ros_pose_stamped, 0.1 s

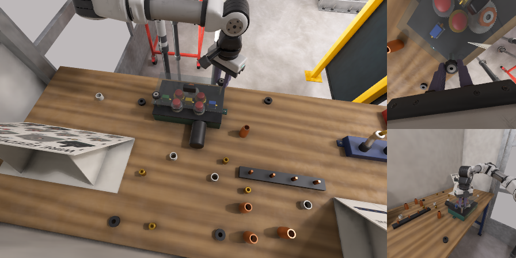R 551 186 120, 0 0 -100, -53 -85 0, 24. Base. Camera 988 155 609, -44 -7 -90, -16 99 0
pose: {position: {x: 0.5507, y: 0.1855, z: 0.1202}, orientation: {x: 0.962, y: -0.274, z: -0.002, w: 0.001}}
gripper: {position: 0.0245}
base: {forward: 0.0000, left: 0.0000, turn_left: 0.000}

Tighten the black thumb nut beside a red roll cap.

pose: {position: {x: 0.5536, y: 0.1846, z: 0.1203}, orientation: {x: 0.873, y: -0.487, z: 0.001, w: -0.005}}
gripper: {position: 0.0145}
base: {forward: 0.0000, left: 0.0001, turn_left: 0.000}
